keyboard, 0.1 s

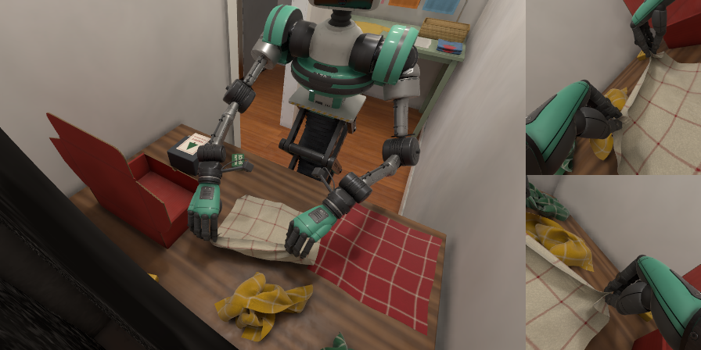R -112 609 382, -1 92 -39, -1 -39 -92, 0, tips 15 41 124, 22 52 126, 4 49 124, -13 47 122, -28 49 109. L 95 608 357, -33 92 -22, 77 39 51, 0, tips 14 -39 125, 22 -51 126, 4 -50 127, -12 -47 122, -28 -49 109. Base. Camera 694, 3 70 71, 100 -4 0

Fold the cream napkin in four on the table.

R> a1 f1 L> a1 f1
